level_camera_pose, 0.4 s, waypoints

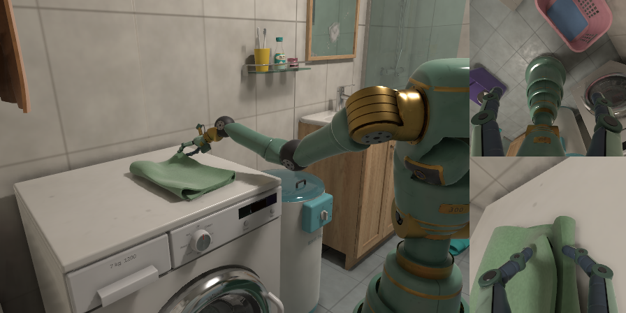R -178 308 1033, -82 53 22, 51 50 70, 28, tips 0 -20 96, 0 19 97. L 415 182 324, 0 100 0, -100 0 7, 83, tips 0 50 96, 0 -49 97. Camera 1204, -1 30 95, 100 3 0
R455577508418553522551550570028t500500500i500500500 L604545331500600500400500507083t500500500i500500500

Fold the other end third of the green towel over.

R454578507419554523552548571010t500506499i500492497
